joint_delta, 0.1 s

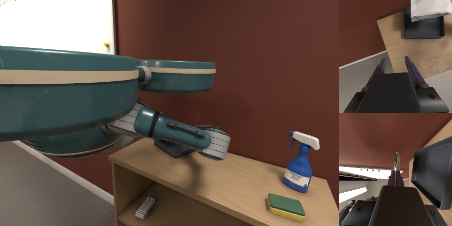R joints 60 57 -88 84 22 33 136, 466 -121 135, 56 82 -5, -2 -5 -100, 2. L joints 96 51 -88 132 73 -82 67, 352 128 151, 44 -12 -89, -26 -97 0, 53. Torso joints 580. Camera -303 -513 459, 82 50 -27, 53 -85 3

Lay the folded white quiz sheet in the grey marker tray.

R511485468475470484512498
